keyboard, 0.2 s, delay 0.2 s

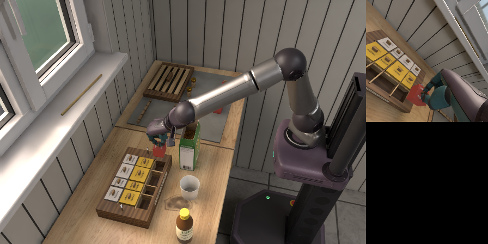R -98 889 815, 4 98 18, -97 -1 26, 0, tips 16 38 124, 17 55 125, 7 45 63, -10 43 56, -22 42 51. Base. Camera 1052, 0 69 72, 100 1 0

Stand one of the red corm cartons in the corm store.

> f2 s1
